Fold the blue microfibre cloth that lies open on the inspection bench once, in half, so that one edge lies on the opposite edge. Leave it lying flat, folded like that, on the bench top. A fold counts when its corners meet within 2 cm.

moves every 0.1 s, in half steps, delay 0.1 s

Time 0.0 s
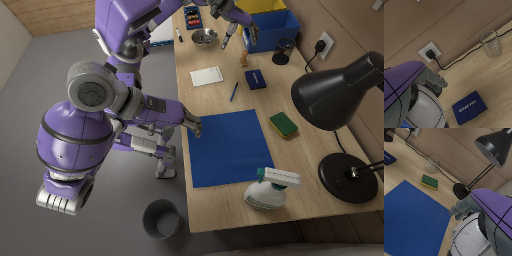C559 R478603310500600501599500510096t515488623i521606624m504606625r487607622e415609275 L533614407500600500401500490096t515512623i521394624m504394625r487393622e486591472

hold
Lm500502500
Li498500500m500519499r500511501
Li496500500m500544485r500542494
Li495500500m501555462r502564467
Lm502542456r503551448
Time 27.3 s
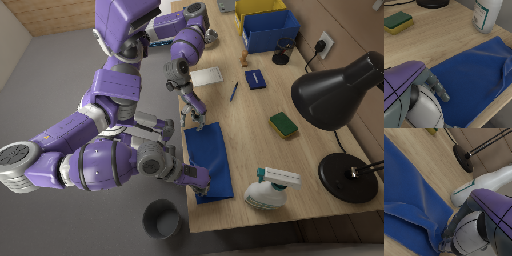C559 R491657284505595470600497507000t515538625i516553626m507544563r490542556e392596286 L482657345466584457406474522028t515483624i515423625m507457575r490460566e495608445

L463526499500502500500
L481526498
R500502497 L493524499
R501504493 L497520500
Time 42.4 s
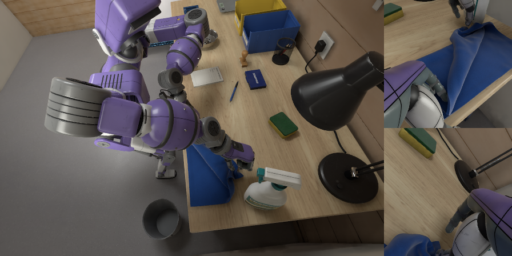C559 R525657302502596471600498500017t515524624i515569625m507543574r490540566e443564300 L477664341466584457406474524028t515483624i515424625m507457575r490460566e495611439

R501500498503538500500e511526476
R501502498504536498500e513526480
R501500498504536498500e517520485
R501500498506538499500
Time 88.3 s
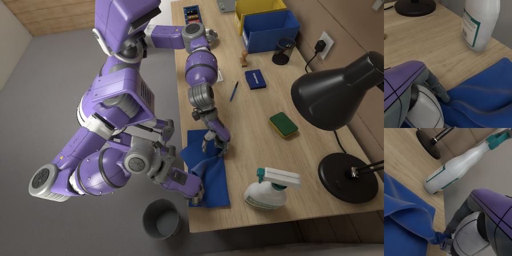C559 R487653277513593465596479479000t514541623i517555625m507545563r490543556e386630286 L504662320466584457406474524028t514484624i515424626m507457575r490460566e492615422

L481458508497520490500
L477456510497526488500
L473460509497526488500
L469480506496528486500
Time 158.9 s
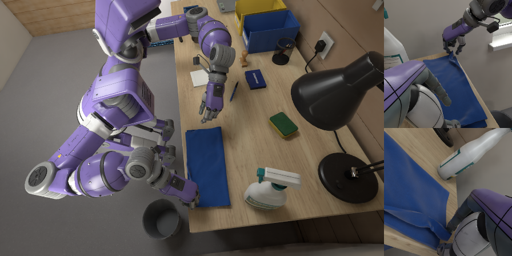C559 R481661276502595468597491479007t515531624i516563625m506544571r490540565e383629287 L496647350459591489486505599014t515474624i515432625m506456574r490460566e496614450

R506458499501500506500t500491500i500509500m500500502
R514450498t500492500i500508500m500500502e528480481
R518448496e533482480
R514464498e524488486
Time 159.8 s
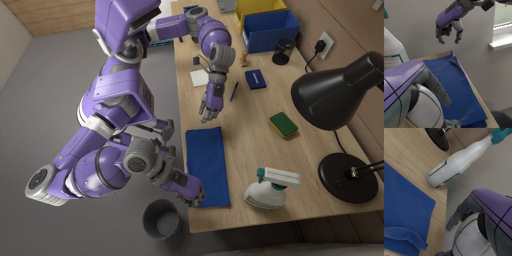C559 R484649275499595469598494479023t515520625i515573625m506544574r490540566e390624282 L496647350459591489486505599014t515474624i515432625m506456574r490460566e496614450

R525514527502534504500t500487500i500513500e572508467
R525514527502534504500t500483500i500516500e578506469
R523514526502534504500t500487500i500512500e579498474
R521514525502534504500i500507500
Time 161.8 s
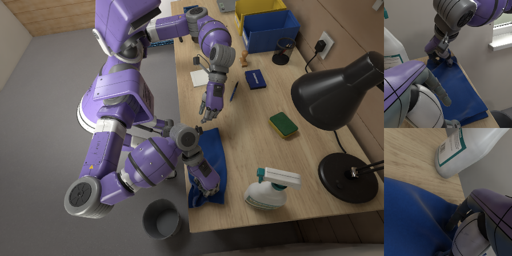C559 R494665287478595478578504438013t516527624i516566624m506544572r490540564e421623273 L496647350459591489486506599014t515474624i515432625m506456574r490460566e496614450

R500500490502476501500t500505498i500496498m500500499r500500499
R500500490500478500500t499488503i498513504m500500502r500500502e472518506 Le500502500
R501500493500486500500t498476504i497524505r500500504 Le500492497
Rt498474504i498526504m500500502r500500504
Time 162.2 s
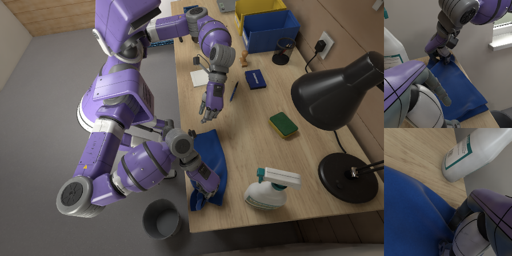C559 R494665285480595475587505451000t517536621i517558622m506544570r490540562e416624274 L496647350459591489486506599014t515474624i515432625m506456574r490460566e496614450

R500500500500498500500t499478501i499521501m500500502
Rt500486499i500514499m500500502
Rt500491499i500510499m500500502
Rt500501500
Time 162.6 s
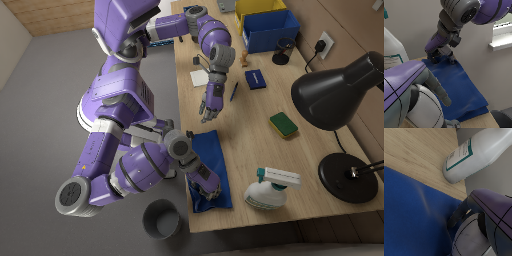C559 R494665285481595475588505454040t515508624i515584625m506544573r490540566e415625274 L496647350459591489486505599014t515474624i515432625m506456574r490460566e496613451

Rt500511500i500494500r500500499
Rt501524498i502479499m500500497r500500497
Rt502533494i503467495
Rt502530493i503469494m500500497r500500497
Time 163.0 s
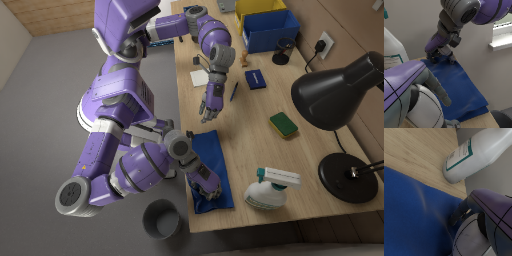C559 R494665285482595475588505454031t515516624i515581625m506544574r490540565e415625274 L496647350459591489486505599014t515474624i515432625m506456574r490460566e496613451

Rt501516496i501484496m500500497r500500497
Rt500503501i500498501m500500497
Rt500500502i500501502m500500497r500500497
Rt500498502i500502502m500500497r500501497
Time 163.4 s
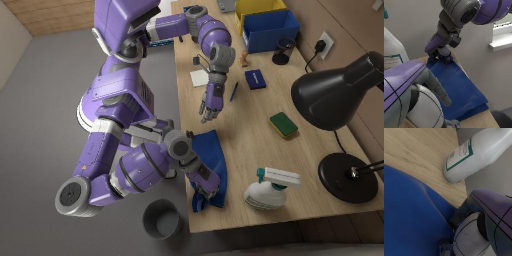C559 R494665285481595475588505454000t516537621i516559622m506544569r490540561e415625274 L496647350459591489486505599014t515474624i515432625m506456574r490460566e496613451

Rm500500497
Rt500499501i499501501m500500497r500501498
Rt500499501i499501501m500500499r500501500
R500502503500506500500t500497501i499504501m500500501
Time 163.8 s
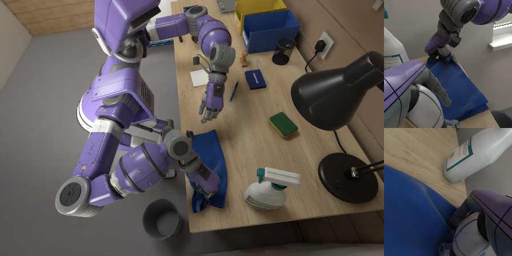C559 R494665285481595475588505454003t516535623i516561624m506544566r490541558e415625274 L496647350459591489486505599014t515474624i515432625m506456574r490460566e496613451

R501502506500516500500t499493501i499508501m500500502r500499504
R499502507500522500500t499491501m500500507r500499506
R500502510500524500500t500490501i500508501r500499506
R500502510498524499500i500505500r500500505
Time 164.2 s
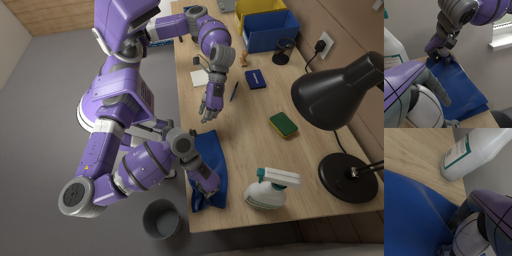C559 R494665286479595477584505446011t515529624i515566625m507544568r490541561e418624273 L496647350459591489486505599014t515474624i515432625m506456574r490460566e496613451

R500502510498522499500t501493500i500506500m500500502
R500502510500520500500t501494500i500505500m500500502r500500501
R500500510502520501500t501488500i500511500
R501500506502516501500t501483499i500516499
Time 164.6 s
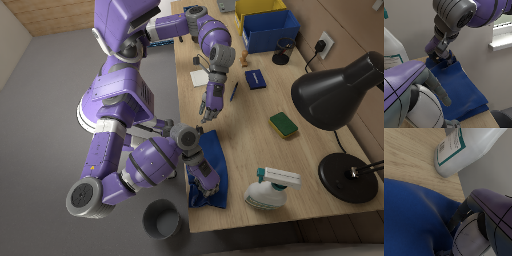C559 R494665288477595479574504433022t515521624i515573625m507543573r490541566e424623273 L496647350459591489486505599014t515474624i515432625m506456574r490460566e496613451

Rt501477498i501522498
R500502500t501477497i501523498
Rt500482497i501519498
hold
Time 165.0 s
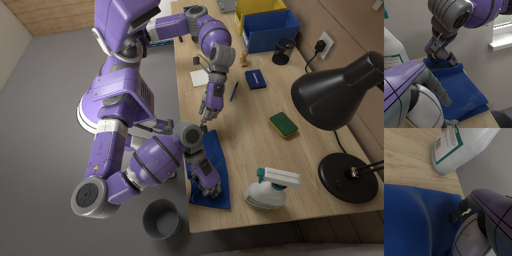C559 R494665289475595482569504428055t516499623i515594624m507544574r490541566e427623273 L496647350459591489486505599014t515474624i515432625m506456574r490460566e496613451

Rt500494499i500505499
Rt500505502i500494502
Rt500517503i500482503m500500498r500500498
Rt501526503i501473503m500500497r500500497
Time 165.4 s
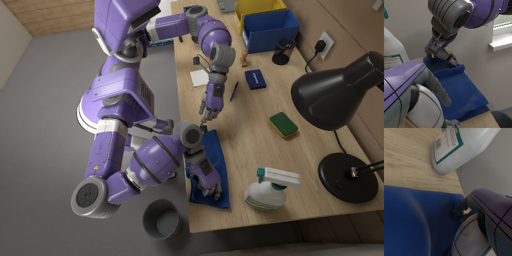C559 R494665289475595482570504428066t515492622i515603623m507544574r490541566e427623273 L496647350459591489486505599014t515474624i515432625m506456574r490460566e496613451

Rt501531500i501467500m500500497r500500497
Rt501520499i502479499m500500497r500500497
Rt500512497i501487497m500500497r500500497
Rt500508498i500492498m500500497r500500497
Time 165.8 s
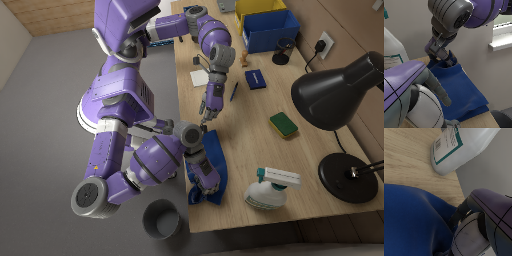C559 R494665289475595481570504428019t516523624i516570625m507544571r490541563e427623273 L496647350459591489486505599014t515474624i515432625m506456574r490460566e496613451

Rt500504499i500496499m500500497r500500497
Rt500500501i500500501m500500497r500501497
Rt500500501i500501501
R500500500498500496500t500499501i499501501r500501500 L498510486504494501500
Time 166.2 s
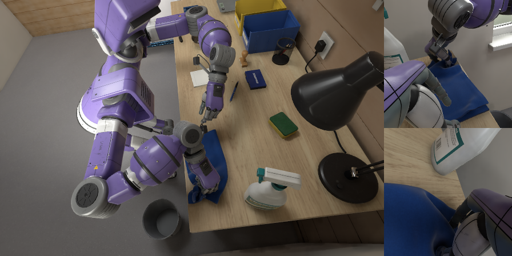C559 R494665289475595482570504428011t515528623i516565624m507544567r490541559e427623273 L496647350459591489486505599014t515474624i515432625m506456574r490460566e496613451

R499498502494500488500m500500502r500500502 L495534458513482503500
R496496502492500481500t500498501i499502501m500500503r500500503 L491550434515474504500
R494494501492500478500t500489501i500511501m500500502r500499504 L489554427509470502500
R496494502494498482500t500478501i500521501m500500502r500499505 L491550434503472500500e496502451
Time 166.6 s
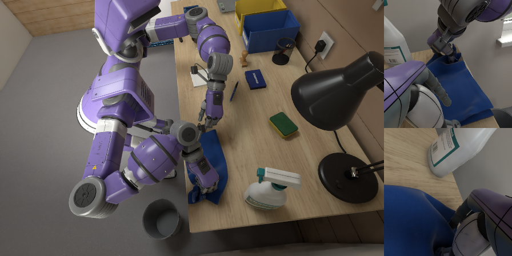C559 R494665289482596478570497428013t515527624i515567625m507544567r490541560e424624273 L495653343458590491476499597014t515474624i515432625m506456574r490460566e495612444

R499498502497500490500t500476500i500524500m500500502r500499505 L491546450501478498500e497518465
R500500500500500497500t500479499m500500506 L495538468500484500500e500526474
Rt501485498 L497532485500492500500e501528486
Rt501490498 L499522494e501526496
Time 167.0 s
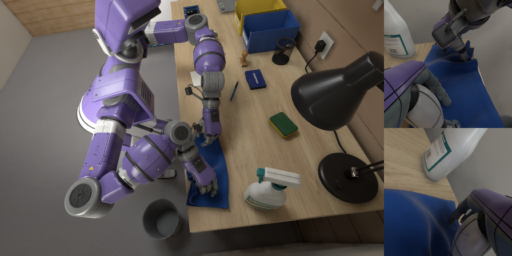C559 R494664289490596476569489429049t514504625i515591626m507543571r490540565e421625273 L493662332460590487461496592014t515474624i515432625m506456574r490460566e495615435

Rt501494499 L500514500e502526501
L502510501e501518498
Rt501499500 L503506505500502500500e502512501
Rt501501500 L505504509500506500500
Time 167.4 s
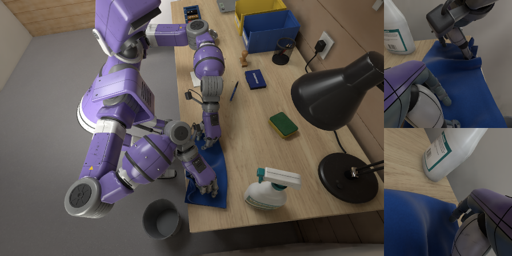C559 R494664289490596476569489429059t515495624i515593626m507544574r490540566e421625273 L493665331460590486460497592014t515474624i515433625m506456574r490460566e495620435

Rt501502500 L507504513500508500500
Rt500503500 L509502515503510500500i500501500
Rt500503501 L510502516503510500500t499500501
Rt500503501 L509502515500510500500
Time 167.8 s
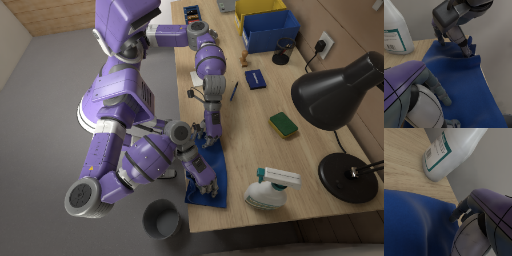C559 R494664289490596476570489429057t515496623i515593626m507544574r490540566e421625273 L494665333459591488465497594014t516473624i515433625m506456574r490460566e495621436

Rt500504501 L509504515500510500500
L506504512500508500500t499501500i499501500
Rt501503500 L505502509
Rt501503500 L505502507502504501500
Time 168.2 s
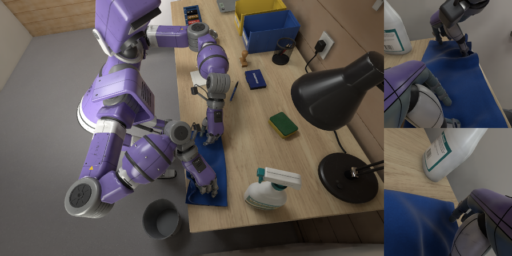C559 R494664289490596476570489429054t515499624i515593626m507544574r490540566e421625273 L496665336459591490471497596013t516472625i515433626m506456574r490460566e496623437

hold
hold
L499504502501500498500
hold
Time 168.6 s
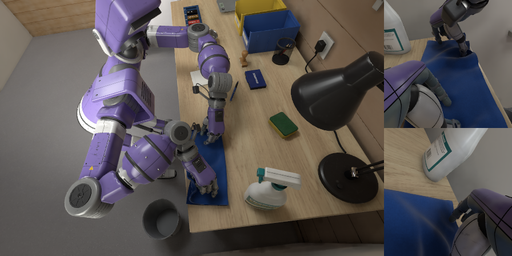C559 R494664289490596476570489429052t515501624i515593626m507544574r490540566e421625273 L496665337458590491473496596014t515473625i515433626m506456574r490460566e496624437

Lt499501500
R501500496502500501500
R502494491506500505500t500500501 Li500501499
R503486487508498509500t500503500i500497499
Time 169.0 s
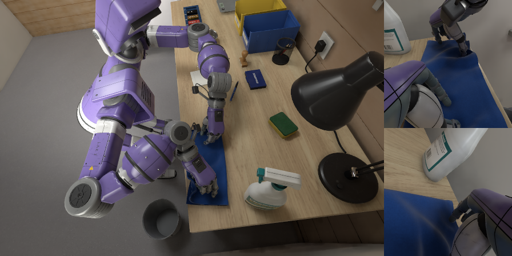C559 R494664289489597476570490429052t515501624i515593626m507544574r490540566e421625273 L496665337459591491472497596014t515473625i515433626m506456574r490460566e496624437

R504474482510496510500i500497500
R502468478510490510500i500496500
R499470476508484509500t500504500i500495500
R497476478505480507500t500509500i500490500
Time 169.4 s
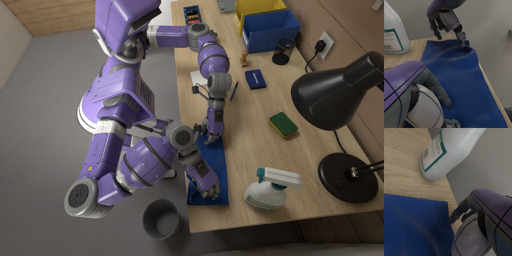C559 R494659286483597482572500431048t515504624i515590626m507544574r490540566e420625273 L496665337459591491472496596013t515473625i515434625m506456574r490460566e496624437

R497478478505480507500t500504500i500498500
R499478479505478507500t500513500i501490500m500500498r500500498 Li500500501
R496482482505478507500t500502500i500497500m499500500r500500501
R494484482503476505500t500506500i500491500r500500501
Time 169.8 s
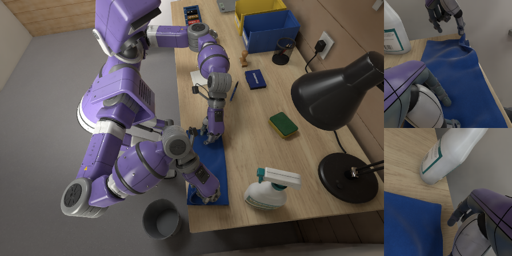C559 R493655281481597484581506442037t515511624i515583626m507544574r490540565e416627274 L496665337459591492472496596013t515473625i515434625m506456574r490460566e496624437

R494484482502474507500m500500501e480498502 Lt499501499i500499500
R497486485502478504500i500495500
Rt500503500i500497500
Rt500502500i500497500 Li499499500
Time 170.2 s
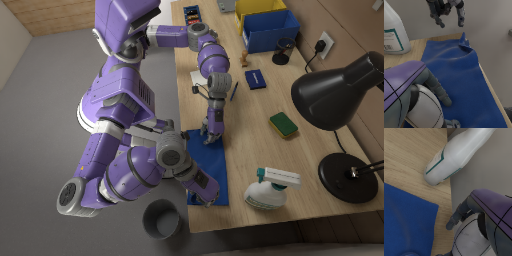C559 R492651278480596483590511457027t515517624i515575626m506544574r490540566e413627274 L496665337459591492472496596014t515474624i515433625m506456574r490460566e496623437

Rt501510499i501489498m500500498r500500498 Lt500499500i500503499
Rt500501500i499500500m500500501r500500499 Lt501494499i501508498m500500498r500500498
R504506501500494500500t500501500i500499500m500500501r499500500 Lt501488498i502513497m500500497r500500497
R513516503498482499500t500504499i500497499m499500500r500500499 Lt501486497i502514496m500500497
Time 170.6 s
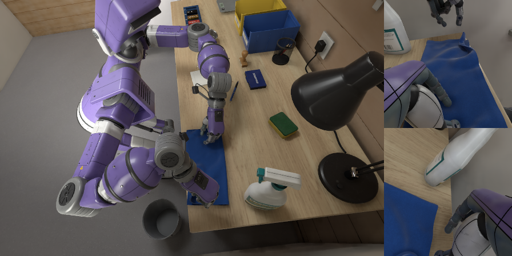C559 R492651278480597483590511458017t516523624i516567625m506543573r490540565e413627274 L496665337459591492472496596012t515473623i516436625m506456574r490460565e496623437

R519524505498472496500t500501500i500499500m499500500r500500501 Lt500491498i501508498m500500497r500500497
R522528507499468494500t500501500i500499500 Lt500497500i500502500m500500497r500500497
R521532506498468493500t500508499i501492499m500500499r500500499 Lt500500501i499499501m500500497
R515542507498472493500t499500500i499500500m500500501r500500501 Lt500501501i499498501m500500497r500499497
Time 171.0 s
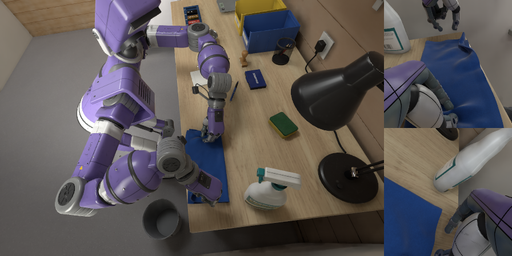C559 R496655278485597479596509474017t516523624i516568625m506543574r490540566e411628275 L496666337459591492472496596000t516464622i517444623m506456570r490460561e496623437

R509544505499478494500t499501500i499500500 Lt500502501m500500497
R503536502t501511497i501490497m500500499r500500499 Lm500500499r500499500
R502526501t500500501i500500501m501500500r500500499 Li500498501m500500501r500500502
R500518500t500502500i500498500 Lt500502500m500500503r500500503
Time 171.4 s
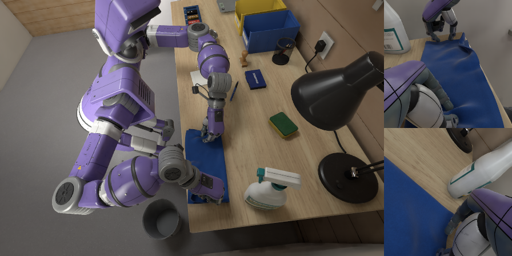C559 R499663279492597476599505489011t515528623i516564624m506543574r490540566e407630276 L496666337459591492472496596001t516466623i516443624m506456566r490459559e496623437

R501510498t499495502i499506502m500500501r500500501 Lm500500503r500500503
R505506494i499505501 Lt499502501i499498501m500500503
R507504491t500497501i499506501 Lm500500503r500501502
R507504488i499507501
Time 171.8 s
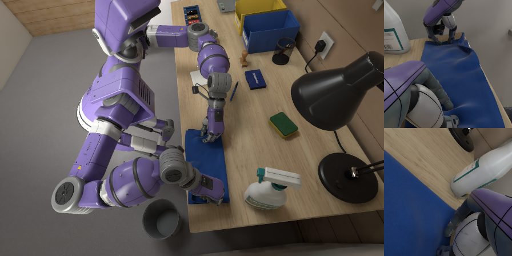C559 R499665279493597476599505489008t515530624i516562625m506543574r490540566e407630276 L496665337459591492473496596003t516467623i516442625m506456570r490459562e496623437

R506504492t499497500 L502502501r500501502
R504502501t499496501i498508502 L502502507i500501500m500500501r500500501
R504502514500498500500 L502502517500498500500i500501500
R506504525i498509502 L502502527
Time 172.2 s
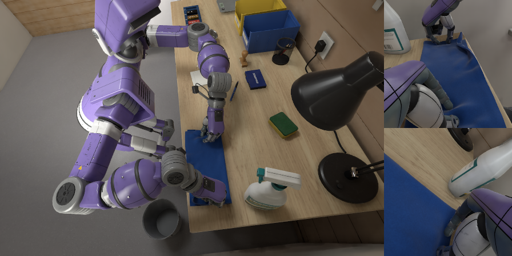C559 R500665278493597477599505489009t515529624i516563625m506543574r490540566e408630276 L496665337459591492473496596004t515467624i516440625m506456572r490460564e496623438

R508504535t500497500 L503504535500498500500t499500500m500500501
R511504541500498503500 L506504541r500500501
R514504544500496503500 L509504543502498501500
R514504544i499505500 L510502546502496501500
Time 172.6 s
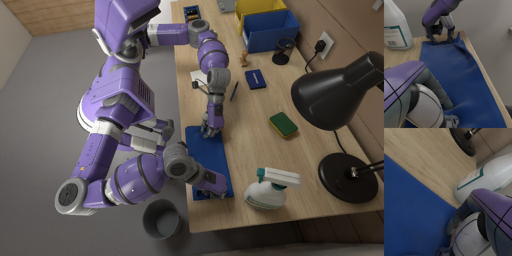C559 R502665284493597476599505490014t514527624i515567626m506543574r490540566e411629275 L496665344459591491471497596004t515467624i515439626m506456573r490460564e496624445

R514504547500496500500 L511502547e500496546
R516504548t501499500i500504500 L513504548500498500500e497496549
R518504545502496501500i500503500 L512504546500498500500
R518504542t501503500i501497500 L511502541
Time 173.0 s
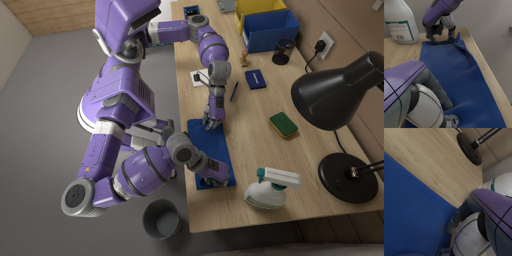C559 R505665293494597476600505493014t515527624i515568625m506543574r490540566e417628274 L499665353459591490469497595004t515467624i516439626m506456573r490460565e496623454

R516504538t501509498i502491498m500500498r500500498 L510502536502498501500
R511504529500498500500t501516496i502484496m500500497r500500497 L509504530502498501500
R508504522t501516495i502485495m500500497 L507504523
R506502515t501507498i501493498m500500497r500500497 L504502514
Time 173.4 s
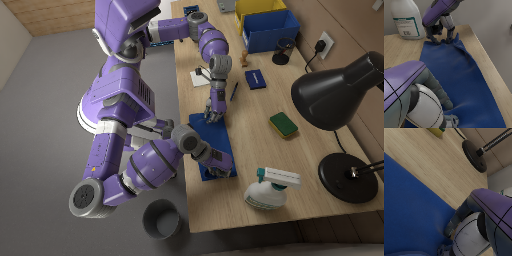C559 R508665300494597476600505494002t516534623i516560624m506543572r490540564e423626273 L501665360459591489468497595003t515467624i516440626m506456573r490460565e495624460

R504502508t500502500i500498500m500500497r500500497 L504502508t500501500
Rt501499501i500501501m500500497 L502502504500498500500
Rt500498501i499502501m500500497r500500497
Rm500500497r500501498
